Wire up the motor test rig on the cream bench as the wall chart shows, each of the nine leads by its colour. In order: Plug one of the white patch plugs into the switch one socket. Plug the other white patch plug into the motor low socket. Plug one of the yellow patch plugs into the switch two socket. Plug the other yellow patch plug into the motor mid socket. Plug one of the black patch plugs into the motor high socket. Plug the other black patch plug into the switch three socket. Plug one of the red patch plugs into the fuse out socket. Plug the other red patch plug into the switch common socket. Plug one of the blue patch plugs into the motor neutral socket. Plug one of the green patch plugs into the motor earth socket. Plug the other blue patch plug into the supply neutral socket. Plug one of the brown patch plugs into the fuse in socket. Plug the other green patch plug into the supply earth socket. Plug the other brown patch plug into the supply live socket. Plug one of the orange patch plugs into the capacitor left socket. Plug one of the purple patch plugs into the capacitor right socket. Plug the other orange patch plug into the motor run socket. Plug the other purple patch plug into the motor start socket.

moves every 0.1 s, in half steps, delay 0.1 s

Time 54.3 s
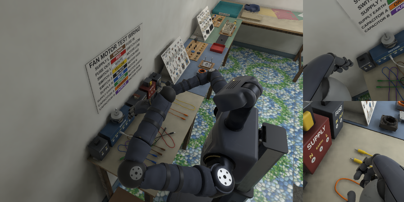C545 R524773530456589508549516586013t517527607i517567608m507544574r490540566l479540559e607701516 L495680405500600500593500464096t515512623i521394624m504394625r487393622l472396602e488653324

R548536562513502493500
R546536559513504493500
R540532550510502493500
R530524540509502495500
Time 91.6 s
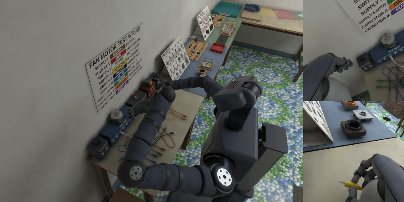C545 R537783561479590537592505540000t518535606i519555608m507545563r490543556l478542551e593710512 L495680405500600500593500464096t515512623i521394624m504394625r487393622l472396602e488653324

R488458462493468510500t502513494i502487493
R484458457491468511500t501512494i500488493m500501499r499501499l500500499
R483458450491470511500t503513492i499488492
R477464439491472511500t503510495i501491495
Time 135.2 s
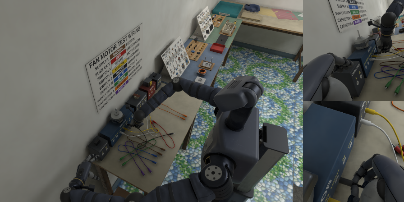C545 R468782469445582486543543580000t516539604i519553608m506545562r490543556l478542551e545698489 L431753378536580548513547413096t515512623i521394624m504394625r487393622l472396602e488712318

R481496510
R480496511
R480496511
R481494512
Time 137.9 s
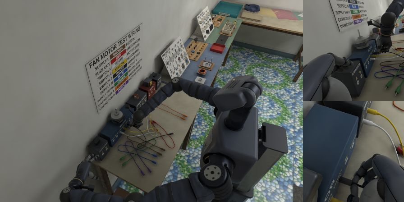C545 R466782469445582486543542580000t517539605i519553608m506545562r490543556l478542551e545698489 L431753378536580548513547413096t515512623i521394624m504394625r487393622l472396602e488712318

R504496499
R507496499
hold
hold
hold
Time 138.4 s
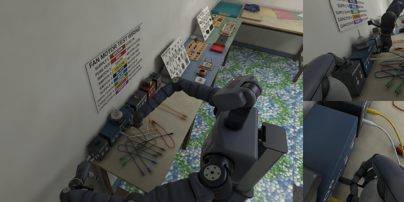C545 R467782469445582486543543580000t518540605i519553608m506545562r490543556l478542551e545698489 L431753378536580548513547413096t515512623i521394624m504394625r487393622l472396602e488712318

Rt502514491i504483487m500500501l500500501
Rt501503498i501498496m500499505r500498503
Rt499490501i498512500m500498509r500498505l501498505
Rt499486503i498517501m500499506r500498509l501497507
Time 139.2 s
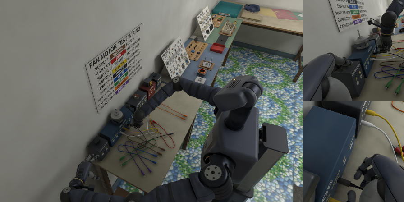C545 R467781469445582486543542580013t517527607i517568607m506543571r490540565l479539558e545697490 L431753378536580548513547413096t515512623i521394624m504394625r487393622l472396602e488712318

hold
R501500499
hold
hold
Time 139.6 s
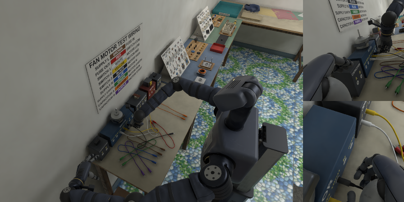C545 R467781469445582486543542580013t517527607i518567607m506543575r490540566l479539559e545698490 L431753378536580548513547413096t515512623i521394624m504394625r487393622l472396602e488712318

hold
R511486500
R525470503
R547458505501504501500
R565460504500508500500
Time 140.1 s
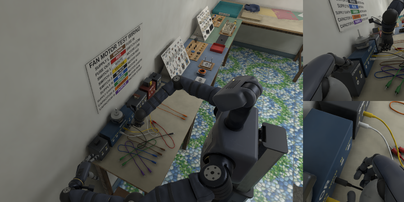C545 R470778469445582486542542580013t517527607i518567607m506543575r490540566l479539559e547695492 L431753378536580548513547413096t515512623i521394624m504394625r487393622l472396602e488712318

R566470503501518499500
R558482500501528499500
R544490497501532499500
R537494495503532497500e494494497
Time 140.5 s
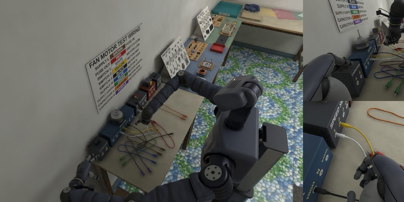C545 R483771470443582494552542574013t517527607i518567607m506543575r490540566l479539559e553692498 L431753378536580548513547413096t515512623i521394624m504394625r487393622l472396602e488712318

R531496495501532496500
R528496495501534496500
R524496496501534499500
R524498496501534499500
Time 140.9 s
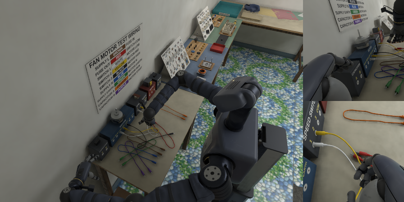C545 R491770470445583509570539559013t517527607i518567607m506543575r490540566l479539559e552691497 L431753378536580548513547413096t515512623i521394624m504394625r487393622l472396602e488712317

R523498498501532496500
R523498498501532496500
R523498498501534496500
R523498495501532496500
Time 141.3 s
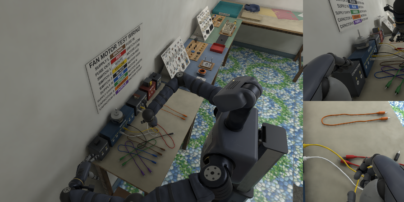C545 R496769470451584523583537540013t517527607i518567607m506543575r490540566l479539559e550693496 L431753378536580548513547413096t515512623i521394624m504394625r487393622l472396602e488712317

R523498495500532497500
R524498493500532497500
R527500493501532496500
R527500491501532496500
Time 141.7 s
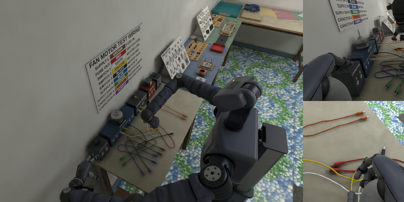C545 R502769469461585535592535519013t517527607i518567607m506543575r490540566l479539559e550695495 L431753378536580548513547413096t515512623i521394624m504394625r487393622l472396602e488712317

R528502492500534494500
R527502493500534494500
R527504493500532494500
R527504493499532496500e501498501
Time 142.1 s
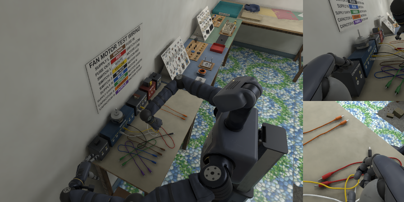C545 R508769468474586544595531495013t517527607i518567607m506543575r490540566l479539559e550698495 L431753378536580548513547413096t515512623i521394624m504394625r487393622l472396602e488712317

R527506496497532494500e501488501
R526506495499532493500e503494503
R527510493499532493500
R524510493497532494500
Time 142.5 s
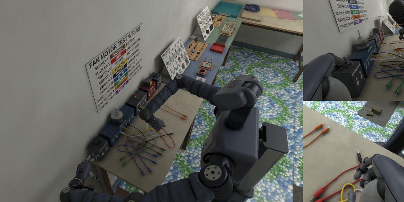C545 R515771467489587548592527472013t517527607i518567607m506543575r490540566l479539559e550697495 L431753378536580548513547413096t515512623i521394624m504394625r487393622l472396602e488712318

R524508493494532494500
R527510493496532493500
R524512493496532493500
R521514493494532494500
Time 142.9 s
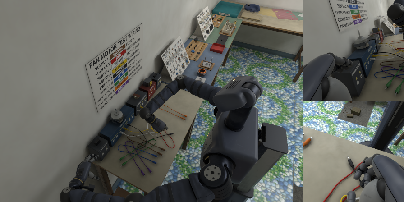C545 R521773465505588547583522449013t517527607i518567607m506543575r490540566l479539559e553700497 L431753378536580548513547413096t515512623i521394624m504394625r487393622l472396602e488712318

R523516495494532494500
R524514493494532494500
R524516493493532493500
R523516495492532494500
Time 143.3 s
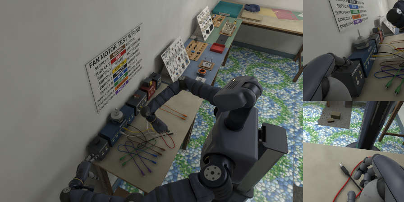C545 R526776463520589540569516430013t517527607i518567607m506543575r490540566l479539559e557703499 L431753378536580548513547413096t515512623i521394624m504394625r487393622l472396602e488712318

R523518495493530496500
R521518493493530496500
R521518493490532496500
R520518495490532496500
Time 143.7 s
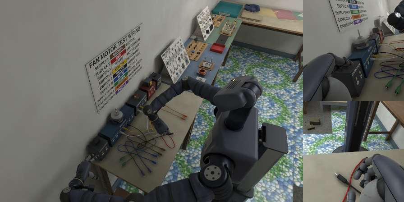C545 R532780462532590529551509415013t517527607i518567607m506543575r490540566l479539559e563707502 L431753378536580548513547413096t515512623i521394624m504394625r487393622l472396602e488712318

R517518497492528497500
R514516497493522498500
R511512497496516499500
R509506497496510499500
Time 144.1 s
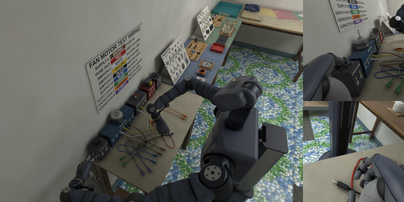C545 R536784460539591515532502405013t517527607i518567607m506543575r490540566l479539559e570709505 L431753378536580548513547413096t515512623i521394624m504394625r487393622l472396602e488712318

R503502497497506500500
hold
R500500500
hold
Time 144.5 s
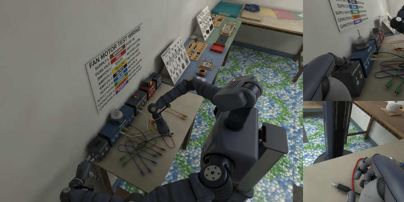C545 R537785460541591511527500404013t517527607i518567607m506543575r490540566l479539559e572710506 L431753378536580548513547413096t515512623i521394624m504394625r487393622l472396602e488712318

R501500501
R506506503
R510514502
R511518503
R511516503
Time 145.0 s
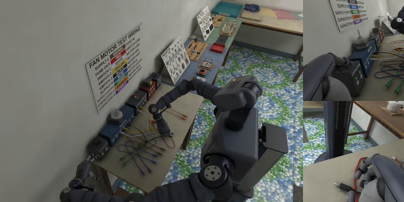C545 R538787460541591511527500404013t517527607i518567607m506543575r490540566l479539559e572710506 L431753378536580548513547413096t515512623i521394624m504394625r487393622l472396602e488712318

R510516504
R510516504
R507510504
hold
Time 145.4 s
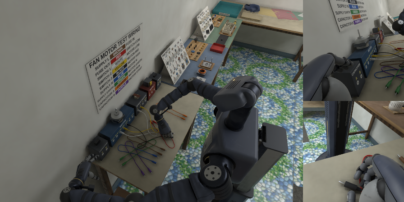C545 R540790461541591511527500404013t517527607i518567607m506543575r490540566l479539559e574712506 L431753378536580548513547413096t515512623i521394624m504394625r487393622l472396602e488712318

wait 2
R501502499
R501504499
R500504500
R500506500
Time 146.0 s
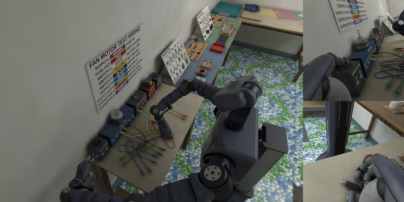C545 R540791461541591511527500404013t517527607i518567607m506543575r490540566l479539559e574712506 L431753378536580548513547413096t515512623i521394624m504394625r487393622l472396602e488712318

R500506500
R500506500
R500506500
R500500500
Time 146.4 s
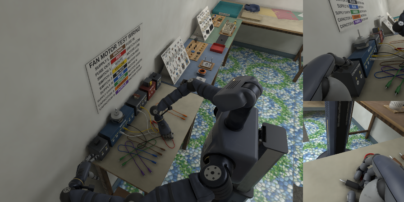C545 R540792461541591511527500404013t517527606i518567607m506543575r490540566l479539559e574713506 L431753378536580548513547413096t515512623i521394624m504394625r487393622l472396602e488712318

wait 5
Rt500501500i500499500
Rt500505500i500495500
hold
R503500500i501495500
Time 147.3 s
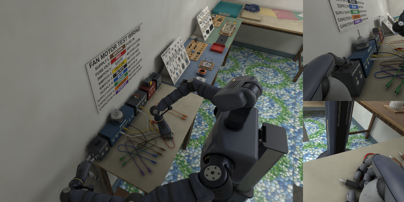C545 R540792461541591511527500404009t518529606i518564608m506543575r490540566l479539559e574713506 L431753378536580548513547413096t515512623i521394624m504394625r487393622l472396602e488712318

Ri501495500
R500500500t500501500i501495500
Rt500502500i500495500
Rt500503500i500495500
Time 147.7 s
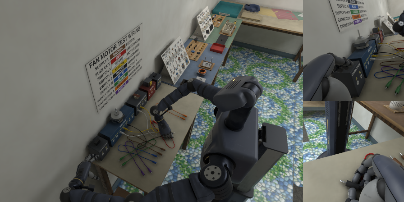C545 R540792461541591511527500404003t518533606i519558608m506543575r490540566l479539559e574713506 L431753378536580548513547413096t515512623i521394624m504394625r487393622l472396602e488712318

Rt500504500i500498500
Rt500501499i500499499m500500499r500500499
R500502500t500502498i501497498m500500497r500500497l500501498
Rl501500497
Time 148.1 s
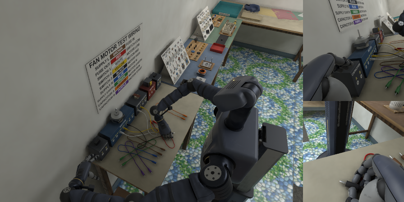C545 R540792461540591511527500404001t518534607i518557608m506543574r490540566l479539559e574713506 L431753378536580548513547413096t515512623i521394624m504394625r487393622l472396602e488712318

Rt500504498i501495498m500500497r500500497l501501497
Rm500500497r500500497l501501498
R500502500m500500497r500500497l500500498
Rm500500497r500500497l500500498
hold
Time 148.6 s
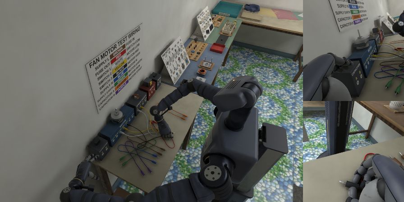C545 R540792461541591511527500404001t518534606i519556608m507544569r490540561l479540555e574713505 L431753378536580548513547413096t515512623i521394624m504394625r487393622l472396602e488712318

Rt500503499m500500497r500501498l500501498
hold
hold
Rm500501498r500501499l500501499
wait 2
Rt500505498i501494497
R501500501t501512494i502489493m500500501l500499501
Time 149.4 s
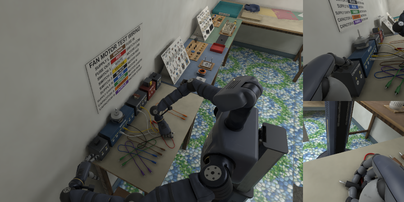C545 R540792461540591511527500404001t518534606i519556608m507545564r490542558l478542552e574713506 L431753378536580548513547413096t515512623i521394624m504394625r487393622l472396602e488712318

R503494500t502519489i504483488
R501486499t503520488i504482487m500500499r499501499l500500499
R499482499t502519489i503482488
R499484499t502514493i503486492m500501498r500501498l500501498
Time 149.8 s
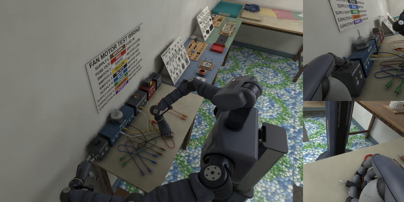C545 R540790461540591511527500404000t518535606i519556607m507545564r490542557l478541552e574712506 L431753378536580548513547413096t515512623i521394624m504394625r487393622l472396602e488712318

R500490500t501510495i502490494m500501498r500501498l500501498
Rt501509496i502490495
hold
hold
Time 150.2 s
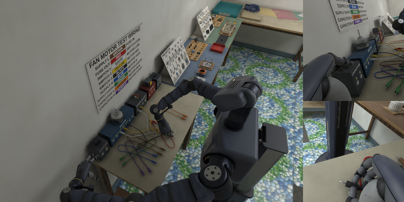C545 R540789461541591511527500404001t518535606i519555608m507546562r490543555l478542550e574711507 L431753378536580548513547413096t515512623i521394624m504394625r487393622l472396602e488712318

hold
hold
R497494503503494500500
R494488506504486501500
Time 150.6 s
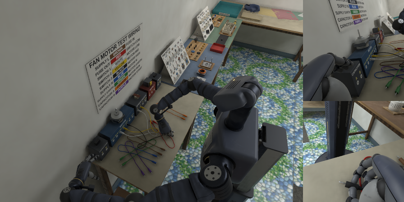C545 R540789461541591512528500404001t518535607i520555608m507546562r490543555l478542550e574711507 L431753378536580548513547413096t515512623i521394624m504394625r487393622l472396602e488712318

R489482508507476502500
R486476511508470503500
R484474512508466503500
R486476514508466503500
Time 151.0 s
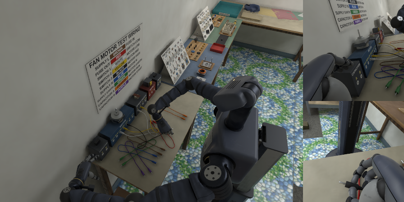C545 R537784464535591524545506411001t518535607i520555608m507546562r490543555l478542550e570709505 L431753378536580548513547413096t515512623i521394624m504394625r487393622l472396602e488712318

R484476515507466504500
R484478515507466504500
R484482518507468504500
R484484518506468506500
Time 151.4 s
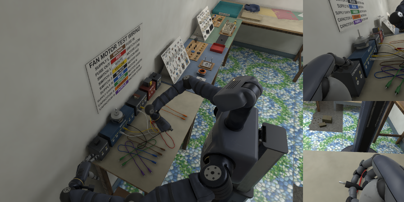C545 R533779468524590537566512426001t518535607i520555608m507546562r490543555l478542550e565705504 L431753378536580548513547413096t515512623i521394624m504394625r487393622l472396602e488712318

R484486518506466506500
R483488519506466506500
R483492519506466506500
R484494521506466506500t502510495i501491494m500500501l501500501
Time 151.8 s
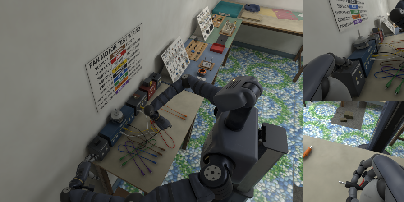C545 R529777472510589544582518446001t518535607i520555608m507546562r490543555l478542550e562702502 L431753378536580548513547413096t515512623i521394624m504394625r487393622l472396602e488712318

R483496522504468507500
R483498522504468507500
R483500525503466509500
R481500527501466507500
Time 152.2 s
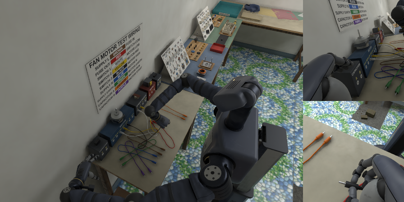C545 R525776477493588548592524469001t518535607i521555608m507546563r490543556l478542551e560700502 L431753378536580548513547413096t515512623i521394624m504394625r487393622l472396602e488712318

R484500527501468507500
R484500527503468509500
R482500528503466509500
R482498531500466508500
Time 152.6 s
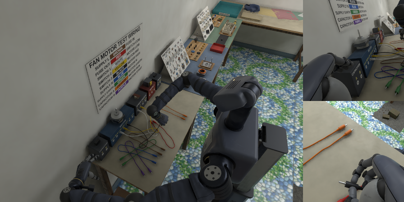C545 R520776483476586545595530493001t518535607i521555608m507546563r490543556l478542551e562698504 L431753378536580548513547413096t515512623i521394624m504394625r487393622l472396602e488712318

R482498531498468507500
R482498531498468507500
R481498532500466508500e518482513
R480498534498466507500
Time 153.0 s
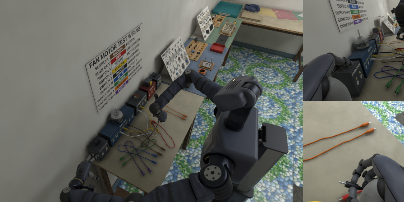C545 R515776490461585536592535516001t518535607i521555608m507546563r490543556l478542551e566695507 L431753378536580548513547413096t515512623i521394624m504394625r487393622l472396602e488712318

R481500535499466504500
R482500536499466504500
R482500536499466504500
R481500538499466504500
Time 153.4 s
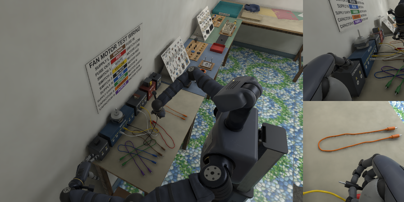C545 R510776497450583523583539539001t518535607i521555608m507546563r490543556l478542551e571692510 L431753378536580548513547413096t515512623i521394624m504394625r487393622l472396602e488712317

R478500541500466503500t503510495i500490494
R477502542500466503500
R477506545499466501500
R476510548499466501500t502511495
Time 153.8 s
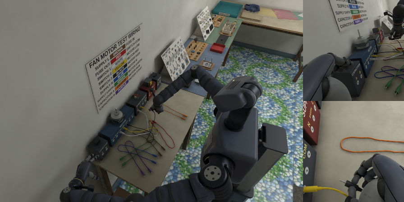C545 R505776505444583509570541559001t519535606i519555608m507546563r490543556l478542551e577691512 L431753378536580548513547413096t515512623i521394624m504394625r487393622l472396602e488712317

R475514549499466501500t502513493i503488492
R476518548499466501500t501515492i503486491
R482518545500470500500t501517490i503485489
R487516538500476500500t501519489i504483487e503498500
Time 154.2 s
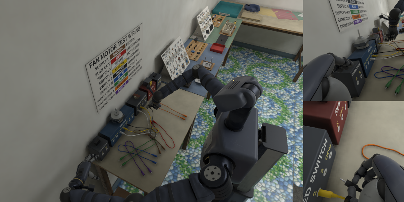C545 R499780515444582493552542574000t520535606i519555608m507546563r490543556l478542551e580691514 L431753378536580548513547413096t515512623i521394624m504394625r487393622l472396602e488712317

R488510528501482501500t502521487i504481485
R491506520501488501500
R498504510500494500500t502519489i504482487
Rt501514492i503486490m500500499l500500499
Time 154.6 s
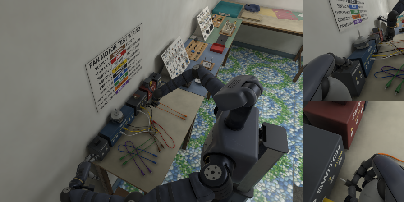C545 R497782521445582487543542580000t520535606i519555608m507546563r490543556l478542551e581691514 L431753378536580548513547413096t515512623i521394624m504394625r487393622l472396602e488711318

R500498500t500510495i502490493m500500498r500501499
Rt500509496i502491494m500500499
hold
Rm500500501r500499500l500500501
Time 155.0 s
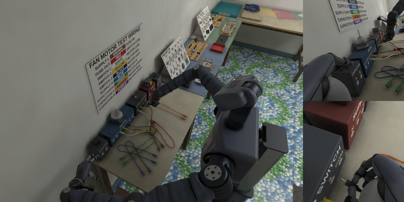C545 R497782521445582486542542580000t520535606i519555608m507546561r490544555l478542550e581691514 L431753378536580548513547413096t515512623i521394624m504394625r487393622l472396602e488711318

hold
hold
hold
hold
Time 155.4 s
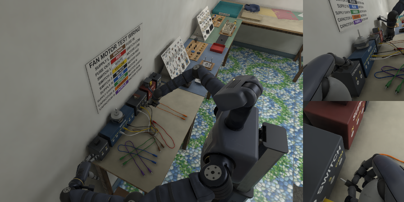C545 R497782521445582486542542580000t520535607i519555608m507546562r490543555l478542551e581691514 L431753378536580548513547413096t515512623i521394624m504394625r487393622l472396602e488711318

hold
hold
hold
hold
